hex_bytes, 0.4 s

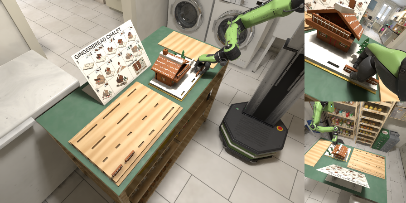R 274 794 861, -22 97 -4, -80 -16 58, 6, tips 15 32 124, 16 63 125, 7 43 73, -10 41 65. Base. Camera 836, -1 78 62, 100 1 0

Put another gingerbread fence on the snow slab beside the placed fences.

81E81F753800800800EE8800800800800800800800800800800800800800800800
